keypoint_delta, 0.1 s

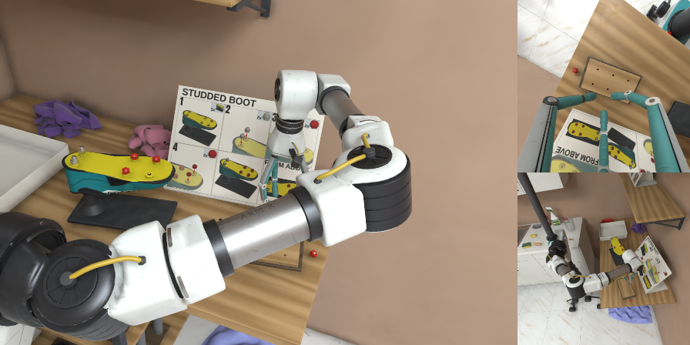R 103 687 820, -1 100 0, -95 -1 31, 33, tips 0 -23 200, 20 11 200, -20 12 199. Camera 840, 5 60 80, 100 -8 0

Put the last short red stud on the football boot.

R569543479497499500506500499t500500500i500500500m500500500
